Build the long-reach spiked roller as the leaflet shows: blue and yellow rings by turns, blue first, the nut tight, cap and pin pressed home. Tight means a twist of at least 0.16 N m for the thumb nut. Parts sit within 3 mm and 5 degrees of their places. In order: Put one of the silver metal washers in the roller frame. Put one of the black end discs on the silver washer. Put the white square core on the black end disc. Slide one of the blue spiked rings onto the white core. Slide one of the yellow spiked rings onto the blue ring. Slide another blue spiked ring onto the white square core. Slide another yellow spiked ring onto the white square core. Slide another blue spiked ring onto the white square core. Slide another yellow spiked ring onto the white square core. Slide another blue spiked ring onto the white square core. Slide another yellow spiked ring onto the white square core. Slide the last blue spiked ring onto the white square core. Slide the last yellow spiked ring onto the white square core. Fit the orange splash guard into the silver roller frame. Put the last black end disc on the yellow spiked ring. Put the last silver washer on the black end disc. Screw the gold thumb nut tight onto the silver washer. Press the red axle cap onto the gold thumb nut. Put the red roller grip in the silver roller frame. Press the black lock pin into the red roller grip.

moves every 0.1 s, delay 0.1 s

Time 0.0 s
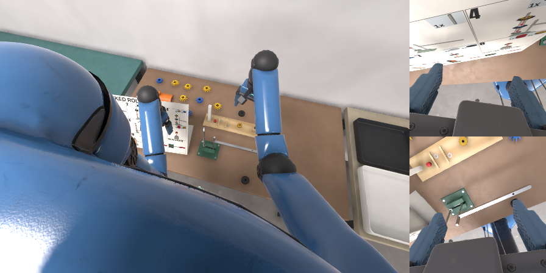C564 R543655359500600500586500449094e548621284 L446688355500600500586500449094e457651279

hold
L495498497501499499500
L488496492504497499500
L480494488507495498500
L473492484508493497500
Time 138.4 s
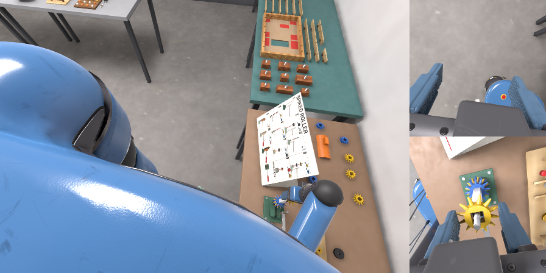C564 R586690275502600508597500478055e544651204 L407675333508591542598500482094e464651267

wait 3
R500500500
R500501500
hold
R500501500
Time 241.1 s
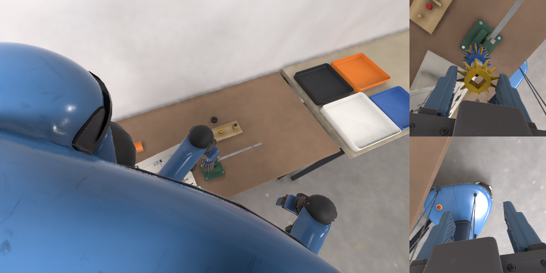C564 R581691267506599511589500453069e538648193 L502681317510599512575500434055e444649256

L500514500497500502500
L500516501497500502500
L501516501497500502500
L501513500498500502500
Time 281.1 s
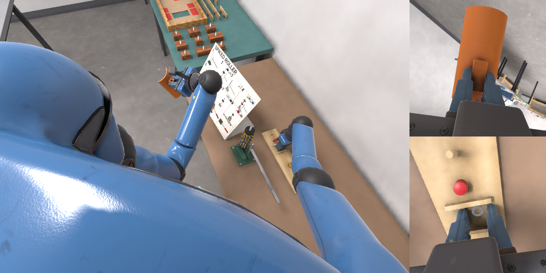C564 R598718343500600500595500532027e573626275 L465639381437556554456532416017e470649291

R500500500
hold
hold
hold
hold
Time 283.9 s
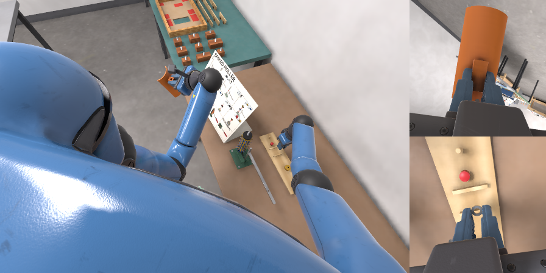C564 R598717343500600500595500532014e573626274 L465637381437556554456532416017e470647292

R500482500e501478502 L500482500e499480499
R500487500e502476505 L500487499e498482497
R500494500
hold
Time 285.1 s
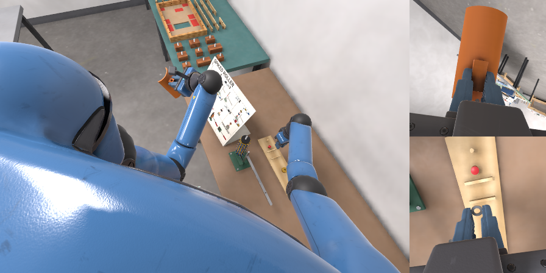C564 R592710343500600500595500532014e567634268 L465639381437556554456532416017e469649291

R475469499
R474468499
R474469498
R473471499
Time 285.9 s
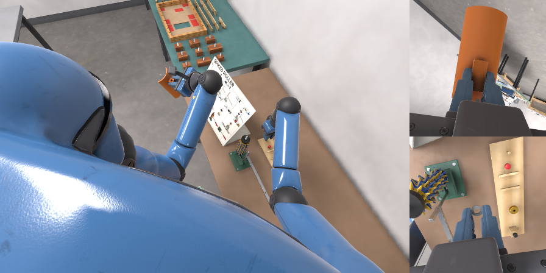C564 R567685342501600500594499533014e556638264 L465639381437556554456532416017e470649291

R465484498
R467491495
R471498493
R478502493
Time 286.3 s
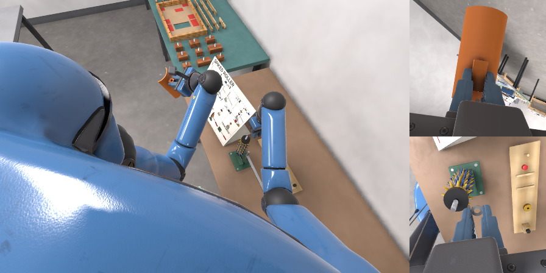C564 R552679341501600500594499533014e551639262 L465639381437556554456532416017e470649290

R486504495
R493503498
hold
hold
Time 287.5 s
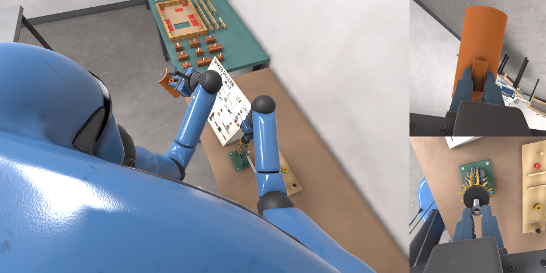C564 R547681339500600500594500533014e550640261 L465639381437556554456532416017e470649291

R500501500
R500502500
R500502500
R500503499
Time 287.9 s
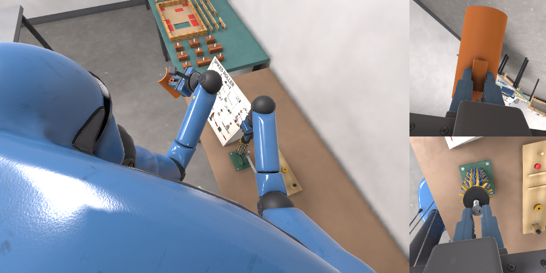C564 R547682339500600500594500533014e550640261 L465639381437556554456532416017e470649291

R500505499
R500498500
hold
R500498500
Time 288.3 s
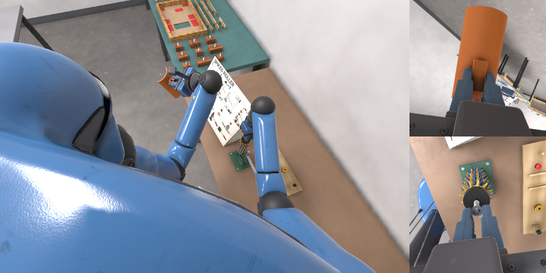C564 R547682339500600500594500533014e550640261 L465639381437556554456532416017e470649290

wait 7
R500500499
R500501499
R500502500
R500503500
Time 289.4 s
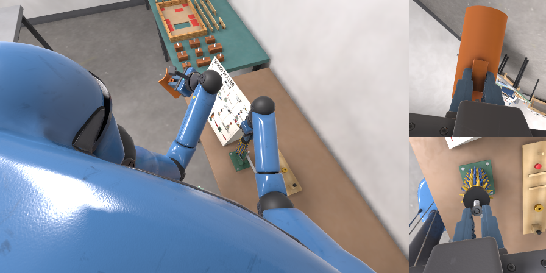C564 R547683339500600500594500533014e550640261 L465639381437556554456532416017e470649291

R500503500
R500504500
R500505499
R500506499
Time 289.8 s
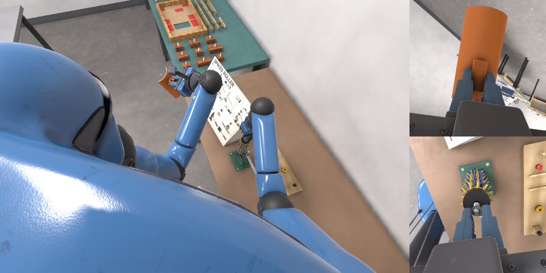C564 R547685339500600500594500533014e550640261 L465639381437556554456532416017e470649291

R500506500500501501500
R500505500
R500504500500500500500
R500503499
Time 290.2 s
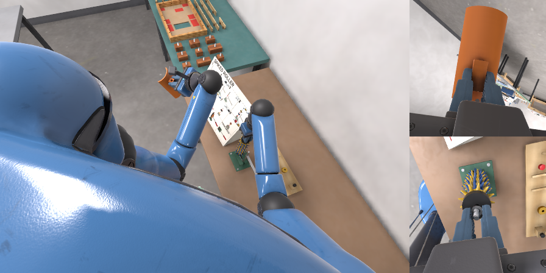C564 R547687339500600500595500532014e550640260 L465639381437556554456532416017e470649291

hold
R499500500
hold
R500500500
hold
R500500500
R500501500
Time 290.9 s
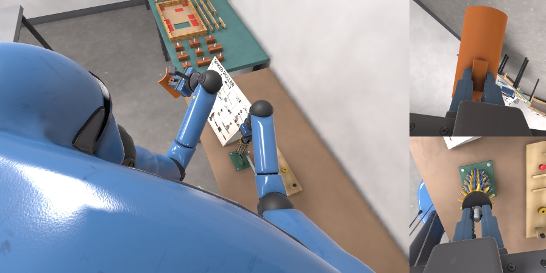C564 R547688339500600500595500533014e550640260 L465639381437556554456532416017e470649291

R500501500
R500501500
R500501500
R500501499
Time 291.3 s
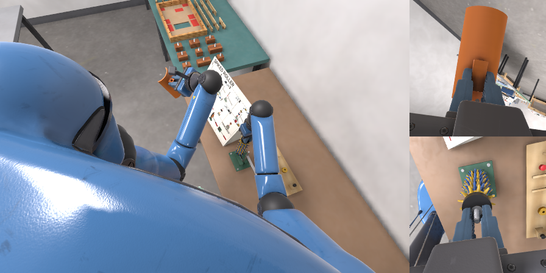C564 R547688339500600500595500533014e550640260 L465639381437556554456532416017e470649291

R500501499
R500501500
R500501500
hold
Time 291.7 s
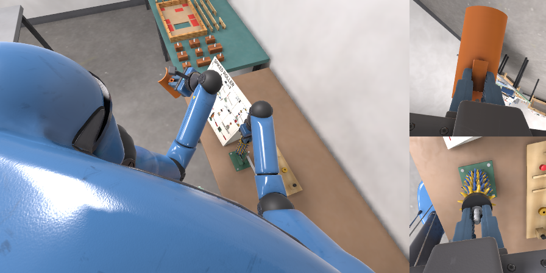C564 R547689339500600500595500533014e550640260 L465639381437556554456532416017e470649291

hold
R500500500500500500526
hold
hold
hold
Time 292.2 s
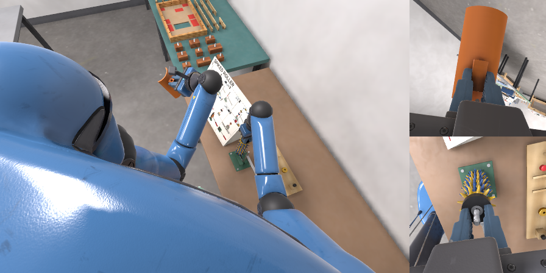C564 R547689339500600500595500533034e550640260 L465639381437556554456532416017e470649291

hold
hold
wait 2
R500489499
R501478499
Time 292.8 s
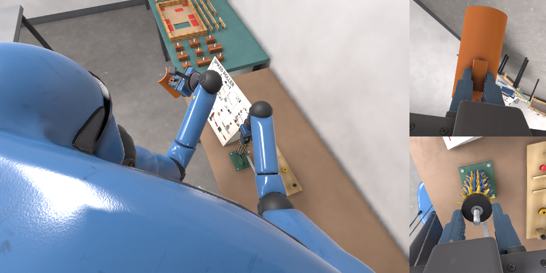C564 R547687339500600500595500533040e550640260 L465639381437556554456532416017e470649290

R506473499500499500500
R514476498500497500503
R526488497501495500500
R537501495501493500504
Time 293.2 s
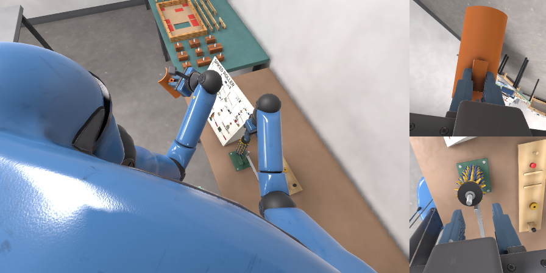C564 R554678339500600501593500537042e553640261 L465639381437556554456532416017e470649291

R540511493500491500500
R539515491500490500500
R535520488500489500500
R531524486500489500500
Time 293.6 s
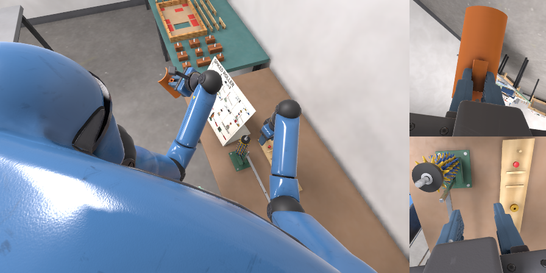C564 R570685335499600501586501550044e558642257 L465639381437556554456532416017e469649290

R530526485500488499500
R531525486500488499500
R531526485500488499500
R531527485500488499500
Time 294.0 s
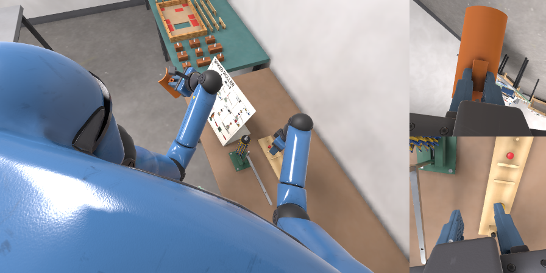C564 R584696328499600500575500566044e562644252 L465639381437556554456532416017e470649291

R532527485500488499500
R531526486500489500500
R529526487500489500500
R527528488500489499500
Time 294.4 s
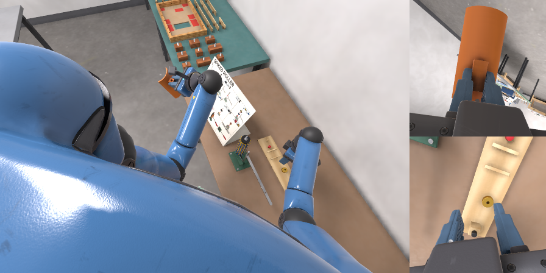C564 R598709322499600500562501578044e566644249 L465639381437556554456532416017e469649291

R520533490500491499500
R513537493500494499500
R509536496500497499500
R506532497500498500500
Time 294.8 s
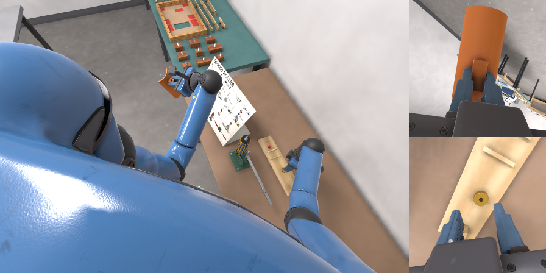C564 R605725319500600499554501584044e570642251 L465639381437556554456532416017e470649291

R504525498500498500500
R503517499501498499500
R502509499
hold
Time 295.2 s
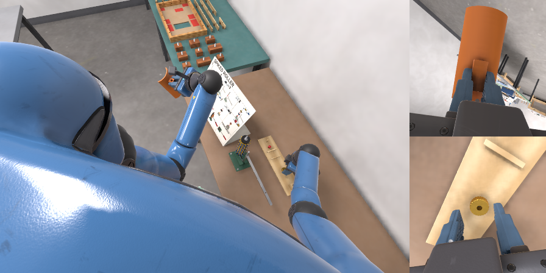C564 R607733318500600500552500586044e572640254 L465639381437556554456532416017e469649290

R500499500500500500500
hold
R500501500500500500503
R500506501
R500510501500500500496
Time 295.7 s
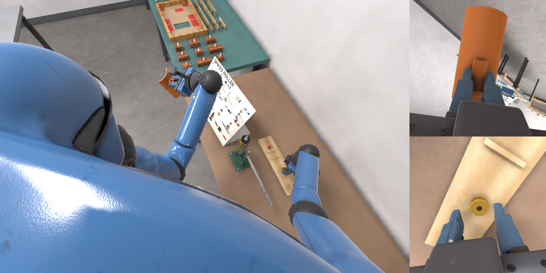C564 R607734318500600500552500586044e573640256 L465639381437556554456532416017e470649291

R500511501
R501510501500500500496
R500507500
R500503500500500500496
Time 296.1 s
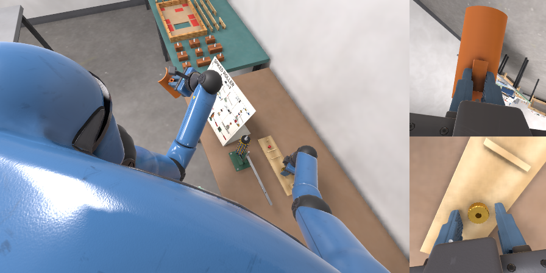C564 R607739319500600499552501586040e575637259 L465639381437556554456532416017e470649291

hold
hold
hold
hold
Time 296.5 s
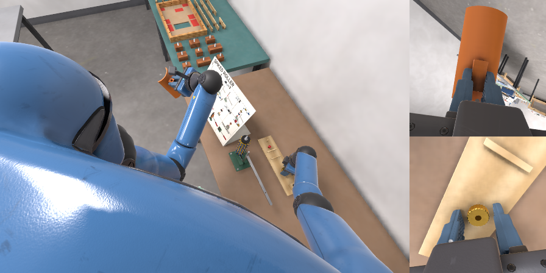C564 R607739319500600499552501586042e575637260 L465639381437556554456532416017e470649291

hold
hold
R500500500500500500494
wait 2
R500500500500500500494
hold
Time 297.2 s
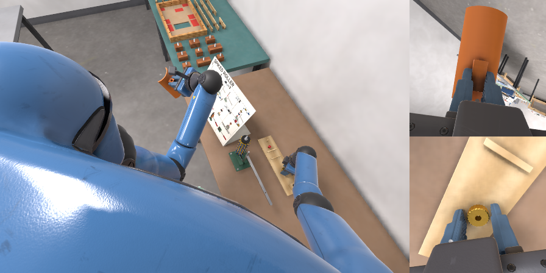C564 R607739319500600499552501586030e575637260 L465639381437556554456532416017e470649291

R500499500500500500494
hold
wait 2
R500500500501500500494
hold
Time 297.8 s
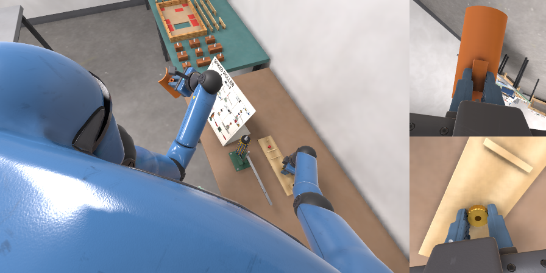C564 R607739319500600500552500586028e575637260 L465639381437556554456532416017e470649291

R500499499500500500500
hold
hold
R500489500500498500500
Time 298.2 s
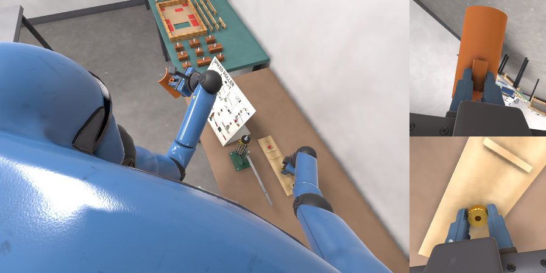C564 R607739319500600500552500586028e575637259 L465639381437556554456532416017e470649291

R500477501500496500500
R498467500500494500500
R495461501500492500500
R488461503500489500500
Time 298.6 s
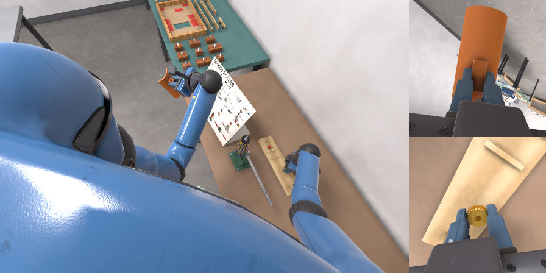C564 R606728319500600500545500589028e570642251 L465639381437556554456532416017e469649290

R482464506500486501500
R478467508499485501500
R477468509499485501500
R476468509500484502500
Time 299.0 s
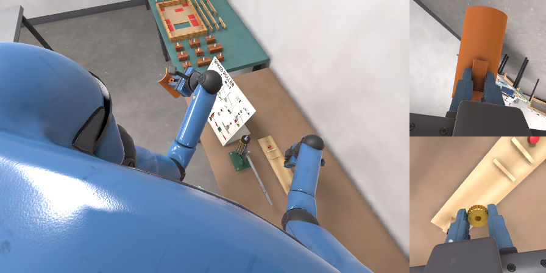C564 R598712322500600500526500597028e566644249 L465639381437556554456532416017e470649291

R476468508500484502500
R477468507500485501500
R476468507500485501500
R476468509500485501500
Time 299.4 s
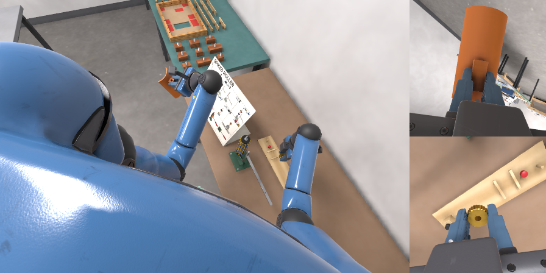C564 R588698325498600500502500600028e563644250 L465639381437556554456532416017e470649291

R475470510500485501500
R472475511500485501500
R468481513500485500500
R465483515500485499500
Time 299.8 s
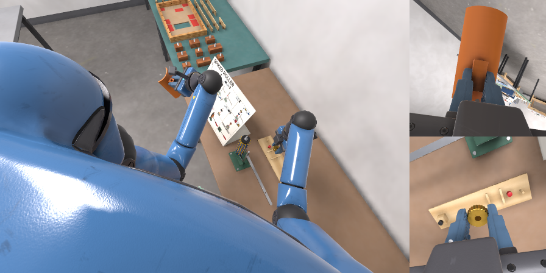C564 R576686330497600499479500598028e559643254 L465639381437556554456532416017e470649291

R464485514500485499500
R464487514501486499500
R464489514501487499500
R465494513500491499500
